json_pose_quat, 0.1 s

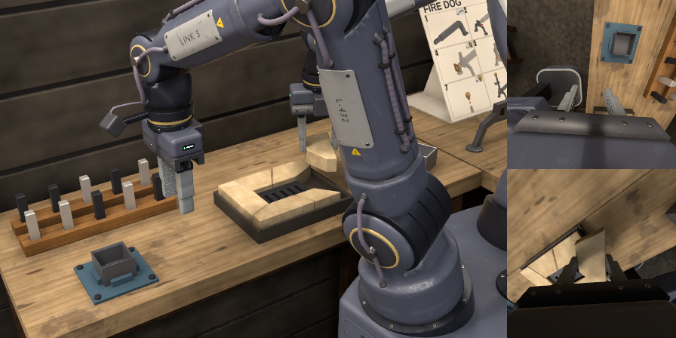R 441 -10 101, 0 0 -100, -56 -83 0, 52. L 350 361 163, 0 0 -100, 100 -10 0, 50. Base. Camera -380 748 644, 71 -52 -47, -60 -80 -3
{"right": {"position": [0.441, -0.010, 0.101], "rotation": [0.000, 0.955, -0.295, 0.001], "gripper": 0.052}, "left": {"position": [0.350, 0.361, 0.163], "rotation": [0.001, 0.740, 0.672, 0.001], "gripper": 0.050}, "base": [0.000, 0.000, 0.000]}

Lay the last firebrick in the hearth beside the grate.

{"right": {"position": [0.432, -0.002, 0.102], "rotation": [0.001, 0.976, -0.220, 0.001], "gripper": 0.040}}
